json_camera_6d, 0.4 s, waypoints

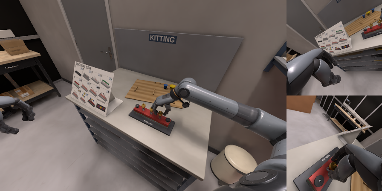R 103 103 611, 0 78 62, -97 -15 18, 31, tips 17 23 123, 26 71 125, 6 71 124, -13 40 67. L -404 92 340, 0 78 62, 0 62 -78, 32, tips 17 -22 124, 26 -71 124, 6 -71 124, -13 -40 67. Base. Head -17 38. Camera 1412, 0 -78 -62
{"right": {"position": [0.103, 0.103, 0.611], "rotation": [-0.234, 0.606, -0.760, -0.972, -0.145, 0.183], "gripper": 0.031, "thumb": [0.017, 0.023, 0.123], "index": [0.026, 0.071, 0.125], "middle": [0.006, 0.071, 0.124], "ring": [-0.013, 0.040, 0.067]}, "left": {"position": [-0.404, 0.092, 0.340], "rotation": [1.000, -0.003, -0.002, 0.000, 0.624, -0.781], "gripper": 0.032, "thumb": [0.017, -0.022, 0.124], "index": [0.026, -0.071, 0.124], "middle": [0.006, -0.071, 0.124], "ring": [-0.013, -0.040, 0.067]}, "base": [0.000, 0.000, 0.000], "head": [-0.294, 0.671]}

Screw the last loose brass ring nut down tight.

{"right": {"position": [0.103, 0.103, 0.610], "rotation": [-0.233, 0.604, -0.762, -0.972, -0.145, 0.183], "gripper": 0.020, "thumb": [0.017, 0.029, 0.123], "index": [0.025, 0.064, 0.125], "middle": [0.006, 0.066, 0.124], "ring": [-0.013, 0.041, 0.066]}, "left": {"position": [-0.404, 0.092, 0.340], "rotation": [1.000, -0.003, -0.002, 0.000, 0.625, -0.781], "gripper": 0.032, "thumb": [0.017, -0.022, 0.124], "index": [0.026, -0.071, 0.124], "middle": [0.006, -0.071, 0.124], "ring": [-0.013, -0.040, 0.066]}, "base": [0.000, 0.000, 0.000], "head": [-0.295, 0.671]}
